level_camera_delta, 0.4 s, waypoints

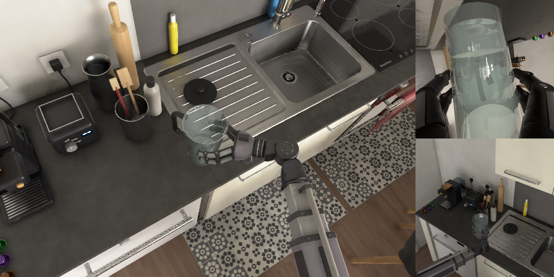R 60 829 424, -95 21 24, -27 -13 -95, 104, tips 19 -64 147, 18 56 147, -18 64 148, -18 -63 147. Camera 999, 7 89 46, 100 -7 0

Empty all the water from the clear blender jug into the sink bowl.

R551498559501510501485t500534501i500453494m500453499r500550497
